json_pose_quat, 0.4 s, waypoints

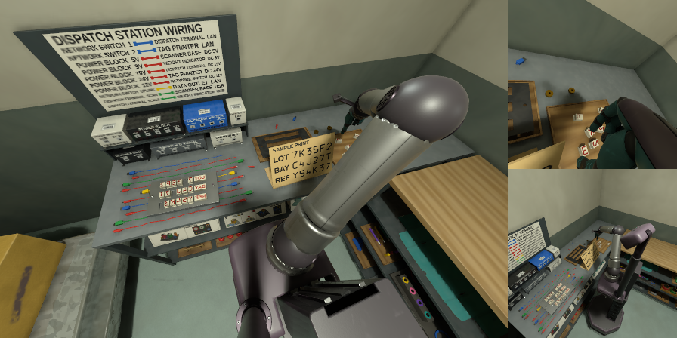R 443 -459 235, 1 2 -100, 66 -75 -1, 25, tips 15 19 124, 15 74 125, 6 43 74, -10 40 66, -22 39 60. Base. Camera 9 129 772, 54 -18 -82, -32 -95 0
{"arm": {"position": [0.443, -0.459, 0.235], "rotation": [0.009, -0.937, -0.350, -0.010], "gripper": 0.025, "thumb": [0.015, 0.019, 0.124], "index": [0.015, 0.074, 0.125], "middle": [0.006, 0.043, 0.074], "ring": [-0.010, 0.040, 0.066], "little": [-0.022, 0.039, 0.060]}, "base": [0.000, 0.000, 0.000]}

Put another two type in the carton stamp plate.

{"arm": {"position": [0.427, -0.593, 0.112], "rotation": [0.000, -0.999, -0.049, -0.001], "gripper": 0.026, "middle": [0.006, 0.044, 0.074], "little": [-0.021, 0.039, 0.059]}}
